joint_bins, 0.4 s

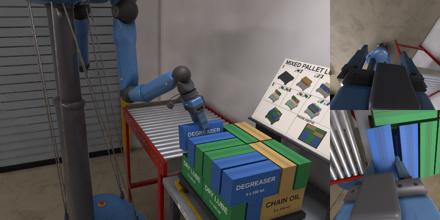R joints 81 -3 124 12 -100 -58, 183 -588 230, 25 -30 -92, -35 -92 20, 55. L joints 69 21 89 0 -109 1, 252 657 193, 0 0 -100, 94 -34 0, 94. Torso joints 827. Base. Camera -655 -1288 687, 63 70 -34, 74 -67 1

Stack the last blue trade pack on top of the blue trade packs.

127 129 113 127 142 128 121 128 128 128 128 128 128 255 128 128 128 128
